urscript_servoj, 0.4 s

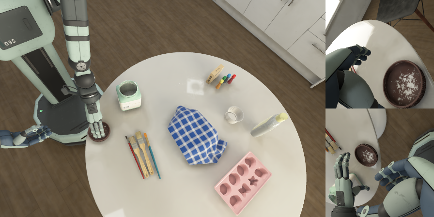R joints 112 61 62 113 28 -31 73, 464 -102 204, 9 100 0, -1 0 -100, 49, tips 13 9 105, 18 70 106, 3 70 105, -10 70 102. L joints 133 -4 22 118 9 21 -8, 477 50 76, 0 0 -100, -93 38 0, 81, tips 13 31 89, 18 -110 90, 3 -111 91, -10 -111 88. Torso joints 662. Camera 816 17 833, -26 36 -90, 63 77 12
servoj([1.9527, 1.0627, 1.0822, 1.9733, 0.4915, -0.5435, 1.2711]) # right
rq_move(101) # right
set_thumb([0.013, 0.009, 0.105]) # right
set_index([0.018, 0.070, 0.106]) # right
set_middle([0.003, 0.070, 0.105]) # right
set_ring([-0.010, 0.070, 0.102]) # right
servoj([2.3137, -0.0707, 0.3837, 2.0646, 0.1564, 0.3749, -0.1430]) # left
rq_move(0) # left
set_thumb([0.013, 0.031, 0.089]) # left
set_index([0.018, -0.110, 0.090]) # left
set_middle([0.003, -0.111, 0.091]) # left
set_ring([-0.010, -0.111, 0.088]) # left
set_torso([0.662])

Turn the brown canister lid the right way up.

set_thumb([0.013, 0.008, 0.105]) # right
set_middle([0.003, 0.071, 0.105]) # right
set_ring([-0.010, 0.071, 0.102]) # right
servoj([2.2110, -0.1003, 0.3681, 1.9680, 0.1506, 0.3859, -0.1545]) # left
set_thumb([0.013, 0.022, 0.096]) # left
set_index([0.018, -0.102, 0.096]) # left
set_middle([0.003, -0.103, 0.097]) # left
set_ring([-0.010, -0.104, 0.094]) # left
